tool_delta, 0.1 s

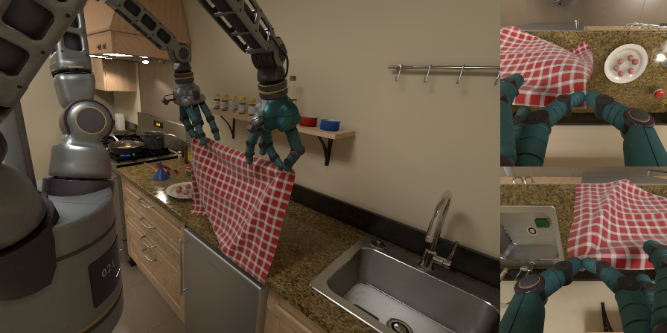R 127 250 845, 24 94 24, -71 0 70, 0, tips 0 -18 232, 37 124 232, 0 8 236, -37 124 232. L -248 244 1223, 15 98 15, -70 0 71, 0, tips 0 18 231, 37 -125 232, 0 -8 234, -37 -124 232. Camera 669, 2 31 95, 100 -7 0

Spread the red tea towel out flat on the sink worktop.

R518499455499498500500t500512495i500501500m500481491r500500500 L524500459500500500500t500491496i500499499m500515493r500499499
